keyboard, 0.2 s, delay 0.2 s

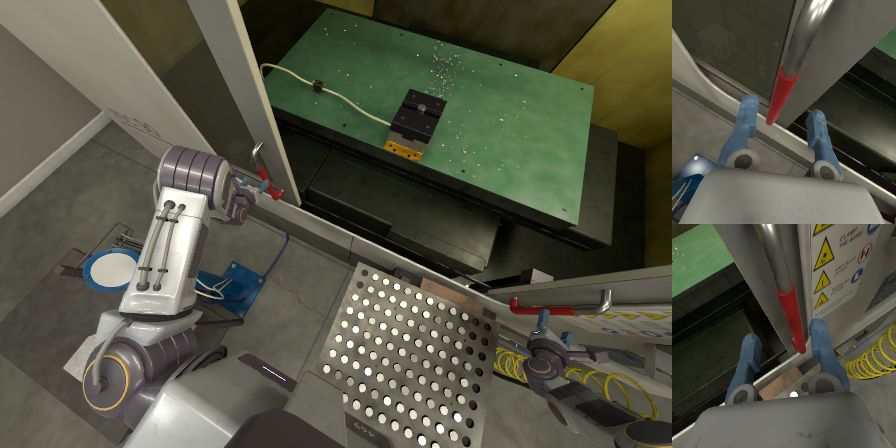R 588 658 -35, 72 40 57, 62 0 -78, 54. L -269 651 401, 9 50 86, 100 0 -10, 54. Base. Camera 718, 0 93 36, 100 0 0

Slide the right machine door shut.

-
